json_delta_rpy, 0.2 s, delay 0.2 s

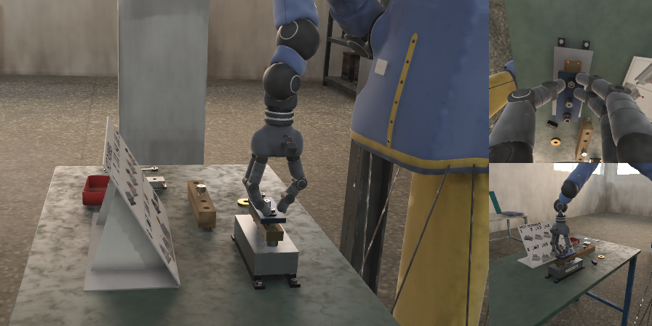R 633 277 156, 0 0 -100, 99 -15 0, 16, tips 0 -21 177, 15 19 178, -15 17 178. Base. Camera 1184 1356 604, -39 -88 -29, -92 39 5

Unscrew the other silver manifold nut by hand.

{"arm": {"position": {"x": 0.5, "y": 0.5, "z": 0.0}, "rotation": {"roll": 0.1, "pitch": 0.1, "yaw": -22.6}}}
